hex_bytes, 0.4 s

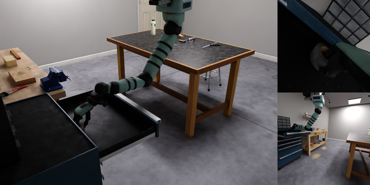R -331 749 1094, -17 98 -13, -75 -21 -62, 15, tips 14 32 124, 22 61 125, 5 63 125, -11 40 60, -27 37 54. Base. Camera 1629, -1 45 90, 100 2 0

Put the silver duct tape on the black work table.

7FA6BB77D800800800FE880080080080080080080080080080080D7EC80080D7EF800800800
